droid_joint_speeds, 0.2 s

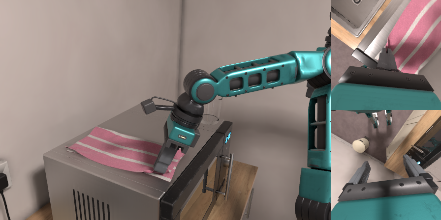R joints 158 4 -105 71 -23 106 -112, 282 29 452, 0 0 -100, 0 100 0, 94. L joints 154 -17 102 114 33 57 -9, 251 517 315, 10 36 -93, 97 -26 0, 2. Torso joints 225. Camera -246 671 656, 89 -29 -36, -30 -95 3

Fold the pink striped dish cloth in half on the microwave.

[0.00, 0.00, 0.00, 0.00, 0.00, 0.00, 0.00, 0.00, 0.00, 0.00, 0.00, 0.00, 0.00, 0.00, 0.00, 1.00, 0.000]
